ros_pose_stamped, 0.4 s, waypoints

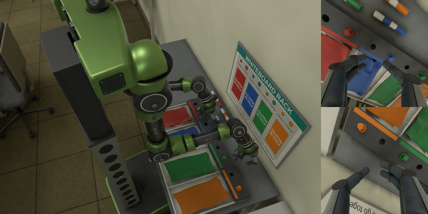R 456 -399 121, 3 -7 -100, -45 89 -8, 23, tips 0 -20 146, 12 20 146, -12 20 146. L 440 -92 119, 0 -1 -100, 27 -96 1, 35, tips 0 27 146, 12 -26 147, -12 -25 146. Base. Camera -95 -694 1227, 25 57 -78, 88 -46 -6
right_pose: {position: {x: 0.4556, y: -0.3987, z: 0.1206}, orientation: {x: -0.230, y: 0.972, z: -0.040, w: 0.008}}
right_gripper: {position: 0.0225}
right_thumb: {thumb_x: 0.0000, thumb_y: -0.0200, thumb_z: 0.1457}
right_index: {index_x: 0.0115, index_y: 0.0195, index_z: 0.1464}
right_middle: {middle_x: -0.0115, middle_y: 0.0196, middle_z: 0.1464}
left_pose: {position: {x: 0.4397, y: -0.0921, z: 0.1193}, orientation: {x: 0.991, y: 0.136, z: 0.000, w: 0.004}}
left_gripper: {position: 0.0354}
left_thumb: {thumb_x: 0.0000, thumb_y: 0.0268, thumb_z: 0.1456}
left_index: {index_x: 0.0115, index_y: -0.0259, index_z: 0.1466}
left_middle: {middle_x: -0.0115, middle_y: -0.0255, middle_z: 0.1464}
base: {forward: 0.0000, left: 0.0000, turn_left: 0.000}

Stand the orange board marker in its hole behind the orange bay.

right_pose: {position: {x: 0.5129, y: -0.2717, z: 0.1121}, orientation: {x: -0.451, y: 0.888, z: -0.081, w: 0.044}}
right_gripper: {position: 0.0230}
right_thumb: {thumb_x: 0.0000, thumb_y: -0.0197, thumb_z: 0.1455}
right_index: {index_x: 0.0115, index_y: 0.0199, index_z: 0.1465}
right_middle: {middle_x: -0.0115, middle_y: 0.0200, middle_z: 0.1465}
left_pose: {position: {x: 0.4580, y: 0.0770, z: 0.1271}, orientation: {x: 0.967, y: 0.256, z: 0.000, w: -0.001}}
left_gripper: {position: 0.0350}
left_thumb: {thumb_x: 0.0000, thumb_y: 0.0269, thumb_z: 0.1456}
left_index: {index_x: 0.0115, index_y: -0.0263, index_z: 0.1466}
left_middle: {middle_x: -0.0115, middle_y: -0.0259, middle_z: 0.1463}
base: {forward: 0.0001, left: 0.0000, turn_left: 0.000}
